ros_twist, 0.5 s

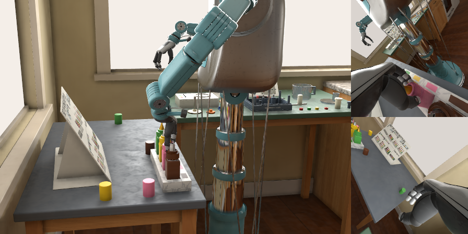R 299 -449 278, 0 0 -100, 87 50 0, 35, tips 16 22 124, 21 72 126, 4 72 125. L 257 334 123, 0 0 -100, 20 98 0, 34, tips 16 -21 124, 21 -69 125, 4 -70 125. Base. Camera 233 1664 588, 0 -96 -26, -100 -1 1

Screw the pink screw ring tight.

right_twist: {linear: {x: 0.000, y: 0.000, z: 0.000}, angular: {x: 0.00, y: 0.00, z: 0.00}}
right_gripper: {position: 0.035}
right_thumb: {thumb_x: 0.000, thumb_y: 0.000, thumb_z: 0.000}
right_index: {index_x: 0.000, index_y: 0.000, index_z: 0.000}
right_middle: {middle_x: 0.000, middle_y: 0.000, middle_z: 0.000}
left_twist: {linear: {x: -0.003, y: 0.004, z: -0.001}, angular: {x: 0.01, y: 0.00, z: -1.30}}
left_gripper: {position: 0.019}
left_thumb: {thumb_x: 0.000, thumb_y: 0.000, thumb_z: 0.000}
left_index: {index_x: 0.000, index_y: 0.000, index_z: 0.000}
left_middle: {middle_x: 0.000, middle_y: 0.000, middle_z: 0.000}
cmd_vel: {linear: {x: 0.000, y: 0.000}, angular: {z: 0.000}}
